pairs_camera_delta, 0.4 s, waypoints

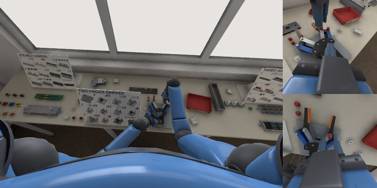R 193 52 891, 0 51 86, 93 -31 18, 26. L 136 145 841, 68 -19 71, 62 67 -41, 0. Base. Camera 886, 0 -52 -86

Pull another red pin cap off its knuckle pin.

R: position x=+3 y=+10 z=+18 rotation rx=-0.3 ry=+0.5 rz=+0.4 | L: position x=-1 y=+5 z=+8 rotation rx=-0.9 ry=-0.9 rz=+0.7 grip=+1 | base forward=+0 left=+0 turn_left=+0.0
